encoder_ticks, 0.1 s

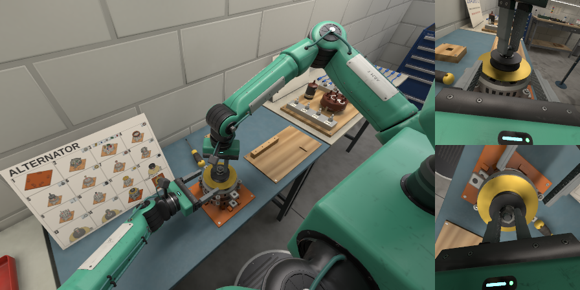R joints 115 2 -110 101 -68 68 130, 458 106 149, 0 1 -100, 64 77 1, 23. L joints 84 72 -113 120 7 37 -123, 450 169 127, 8 -99 -10, -100 -8 0, 84. Torso joints 636. Base. Camera 112 369 700, 57 -41 -71, -58 -82 1
3353,2070,798,3197,1274,2819,3531,23,3003,2870,757,3413,2127,2472,643,84,636,0,0,2048

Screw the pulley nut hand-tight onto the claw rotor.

3381,2055,766,3194,1314,2789,3812,0,3004,2870,757,3414,2126,2472,644,84,635,0,0,2048
